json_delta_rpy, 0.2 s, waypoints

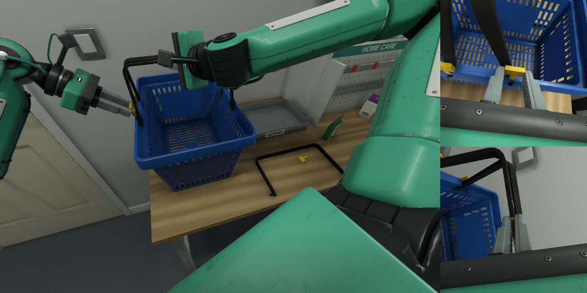R 584 -198 1210, 94 23 -23, 25 -7 96, 5. L 591 -65 1117, -22 -74 -64, -96 29 0, 27. Camera 122 -46 1383, 58 -39 -72, -56 -83 0

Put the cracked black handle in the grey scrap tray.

{"right": {"position": {"x": -0.4, "y": 0.6, "z": -1.6}, "rotation": {"roll": 0.1, "pitch": 0.5, "yaw": 0.0}, "grip": 0.00}, "left": {"position": {"x": 0.1, "y": -0.2, "z": 0.0}, "rotation": {"roll": 0.1, "pitch": 0.2, "yaw": 0.0}, "grip": 0.00}}
